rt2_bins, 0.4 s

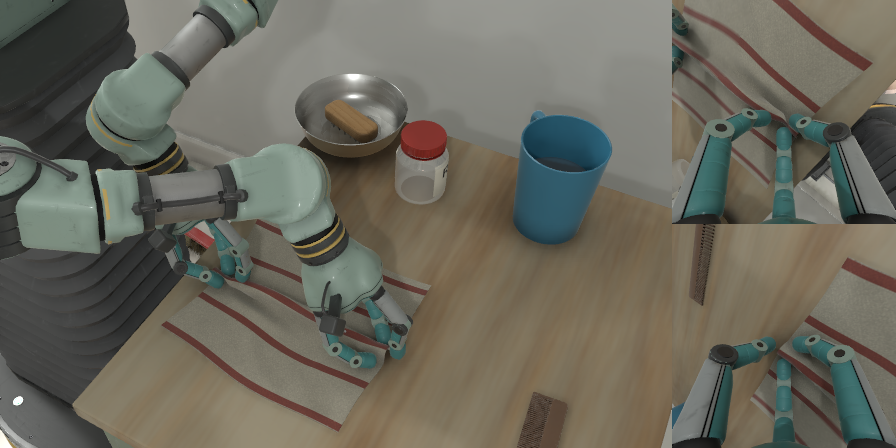R 718 -109 19, 49 -3 -87, -87 3 -49, 23, tips 0 -20 147, 17 10 147, -17 10 147. L 491 -100 19, 44 -3 -90, -49 -85 -21, 15, tips 0 15 148, 22 -13 147, -5 -3 144. Camera 922 -551 759, -34 58 -74, 87 48 -2

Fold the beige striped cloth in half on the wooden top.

0 128 128 128 128 128 128 207 128 128 128 128 128 128 129 128 127 128 128 130 128 128 128 229 128 128 128 128 128 128 128 128 128
